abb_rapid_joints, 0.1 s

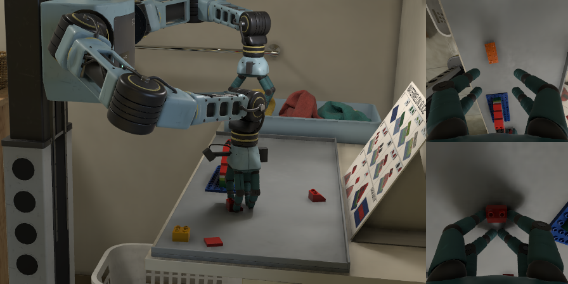R joints 64 50 -82 109 70 -84 -53, 431 -186 25, 0 0 -100, -36 93 0, 30, tips 19 -24 131, 19 23 131, -19 8 131, -19 -8 131. L joints 106 66 -106 120 -86 85 44, 411 249 156, 0 0 -100, 99 -17 0, 55, tips 19 35 131, 19 -36 131, -19 -35 131, -19 36 131. Torso joints 682. Base. Camera 552 -1675 559, -12 96 -26, 99 13 3
T_ROB_R: MoveAbsJ [63.6,50.5,-81.5,109.0,70.3,-83.9,-52.5], vmax, fine, tool0;
T_ROB_R: g_MoveTo 30.2;
T_ROB_R: Set_thumb [18.5,-23.6,131.1];
T_ROB_R: Set_index [18.6,22.7,131.4];
T_ROB_R: Set_middle [-18.6,8.2,131.2];
T_ROB_R: Set_ring [-18.6,-7.8,131.2];
T_ROB_L: MoveAbsJ [105.7,66.1,-106.1,120.4,-85.6,85.1,43.7], vmax, fine, tool0;
T_ROB_L: g_MoveTo 54.6;
T_ROB_L: Set_thumb [18.5,35.2,130.5];
T_ROB_L: Set_index [18.6,-35.7,130.5];
T_ROB_L: Set_middle [-18.6,-35.3,131.0];
T_ROB_L: Set_ring [-18.6,35.7,131.2];
Set_torso [682.0];
Set_base [0.0,0.0,0.0];

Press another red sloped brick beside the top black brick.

T_ROB_R: MoveAbsJ [63.9,50.6,-81.3,109.3,70.6,-84.3,-52.4], vmax, fine, tool0;
T_ROB_R: g_MoveTo 26.5;
T_ROB_R: Set_thumb [18.5,-21.1,130.6];
T_ROB_R: Set_index [18.6,18.7,130.4];
T_ROB_R: Set_middle [-18.6,5.8,130.2];
T_ROB_R: Set_ring [-18.6,-5.4,130.2];
T_ROB_L: g_MoveTo 55.3;
T_ROB_L: Set_thumb [18.5,35.4,130.5];
T_ROB_L: Set_index [18.6,-35.5,130.6];
T_ROB_L: Set_middle [-18.6,-35.4,130.5];
T_ROB_L: Set_ring [-18.6,35.4,131.2];
Set_base [-0.1,0.0,0.0];
